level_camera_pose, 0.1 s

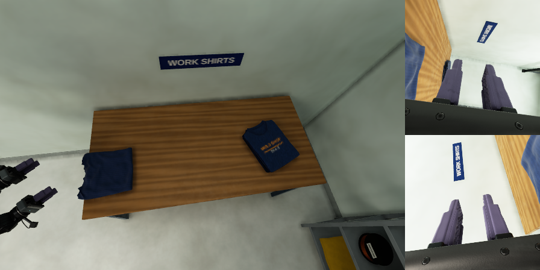R -669 1023 169, 72 0 69, 0 100 0, 31. L -805 1024 311, 72 0 69, 0 -100 0, 30. Base. Camera 1271, 7 89 44, 100 -8 0
R333756292572500569500600500031 L299756328572500569500400500030 B500500500

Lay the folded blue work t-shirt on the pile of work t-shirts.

R333756293573499569500600500031 L299756328573500569500400500031 B499547436
